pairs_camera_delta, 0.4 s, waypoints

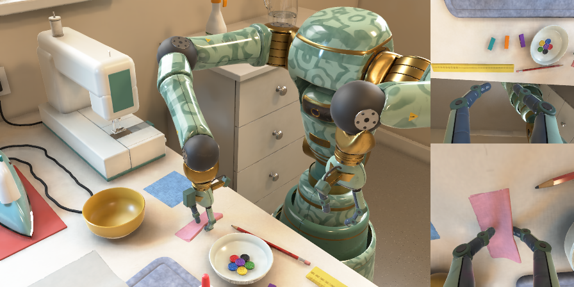R -27 162 848, -1 84 54, 64 42 -64, 17, tips 0 -14 97, 0 14 96. L 178 102 605, 0 85 53, -67 -39 63, 26, tips 0 18 97, 0 -19 97. Camera 597, 0 -85 -53

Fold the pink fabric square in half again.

R: position x=+4 y=+2 z=-4 rotation rx=-0.6 ry=+0.1 rz=-0.2 grip=+17 thumb thumb_x=+0 thumb_y=-9 thumb_z=+0 index index_x=+0 index_y=+7 index_z=+0 | L: rotation rx=-0.1 ry=+0.0 rz=+0.0 grip=+1 thumb thumb_x=+0 thumb_y=+0 thumb_z=+0 index index_x=+0 index_y=+0 index_z=+0
